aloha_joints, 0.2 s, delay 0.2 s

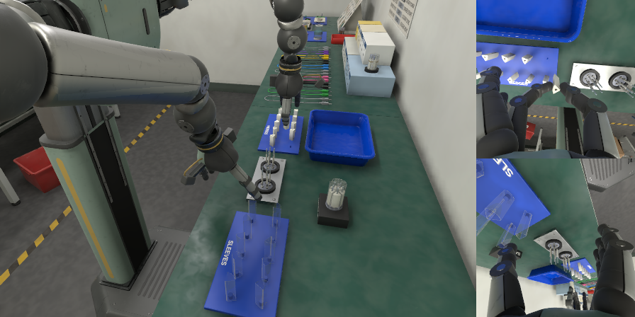R joints 109 52 -125 138 -47 -13 15, 398 -133 104, 17 33 -93, -89 46 0, 126, tips 0 -75 145, 23 74 147, 0 74 147, -23 74 147. L joints 111 29 -118 109 -71 11 -103, 494 155 133, 0 5 -100, -1 -100 -5, 8, tips 0 15 145, 23 -88 140, 0 -11 146, -23 -88 140. Torso joints 727. Base. Camera 560 -671 568, -21 79 -58, 97 24 -3
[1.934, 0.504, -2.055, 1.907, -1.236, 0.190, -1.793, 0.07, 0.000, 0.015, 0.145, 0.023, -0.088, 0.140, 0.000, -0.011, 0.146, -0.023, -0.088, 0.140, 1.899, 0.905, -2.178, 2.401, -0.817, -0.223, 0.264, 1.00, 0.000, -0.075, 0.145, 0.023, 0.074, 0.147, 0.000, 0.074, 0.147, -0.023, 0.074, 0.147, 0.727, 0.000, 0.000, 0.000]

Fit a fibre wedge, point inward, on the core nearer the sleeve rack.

[1.915, 0.440, -2.022, 1.897, -1.234, 0.193, -1.740, 0.00, 0.000, 0.013, 0.144, 0.023, -0.090, 0.139, 0.000, -0.008, 0.145, -0.023, -0.091, 0.139, 1.899, 0.905, -2.178, 2.401, -0.817, -0.223, 0.263, 1.00, 0.000, -0.075, 0.145, 0.023, 0.074, 0.147, 0.000, 0.074, 0.147, -0.023, 0.074, 0.147, 0.727, 0.000, 0.000, -0.001]
